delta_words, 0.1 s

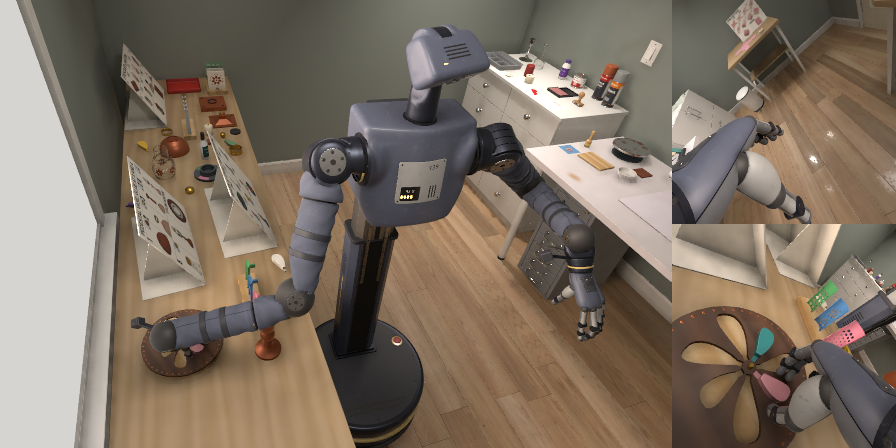R -307 1097 722, 0 100 1, 34 -1 94, 39, tips 15 18 125, 24 73 125, 7 73 125, -10 41 65, -21 39 60. L 690 918 737, 0 100 0, -26 0 97, 96, tips 15 12 123, 21 -106 124, 4 -106 125, -13 -107 122, -28 -104 102. Base. Camera 1890, 5 65 76, 100 -7 0

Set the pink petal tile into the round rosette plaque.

R down 2 near 1 tipaway 0 open 3t500497500i500500500m500500500r500500500l500500499 L left 1 near 1 B500500500
